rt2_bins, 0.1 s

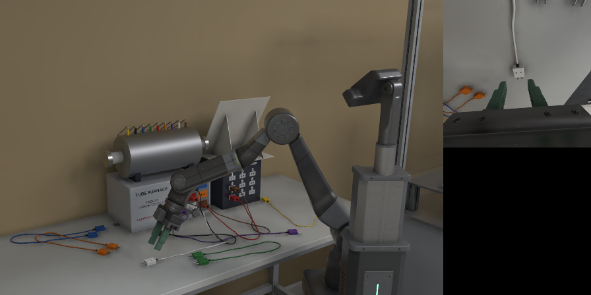R 79 641 64, -25 43 -87, -86 -50 0, 39. Base. Camera -1393 466 781, 97 -3 -25, -2 -100 1

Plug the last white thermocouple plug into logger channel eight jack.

0 127 128 124 128 128 132 164 128 128 128
